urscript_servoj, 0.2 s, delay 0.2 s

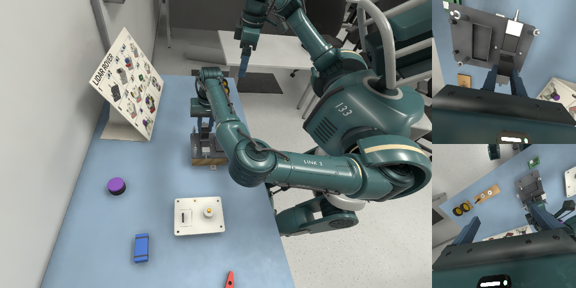R joints 122 31 -88 95 -60 106 -111, 402 -110 333, 0 0 -100, 0 100 0, 110. L joints 93 11 -89 79 92 -93 -8, 491 3 122, 0 0 -100, 97 26 0, 27. Torso joints 377. Base. Camera 436 550 675, 0 -66 -75, -98 -14 12
servoj([2.1357, 0.5396, -1.5277, 1.6575, -1.0436, 1.8441, -1.9374]) # right
rq_move(0) # right
servoj([1.6172, 0.1995, -1.5451, 1.3735, 1.6082, -1.6185, -0.1327]) # left
rq_move(192) # left
set_torso([0.377])
set_base([0.000, 0.000, 0.0000])

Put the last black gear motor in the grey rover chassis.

servoj([1.5890, 0.2183, -1.5546, 1.3987, 1.5824, -1.5860, -0.1275]) # left
rq_move(255) # left
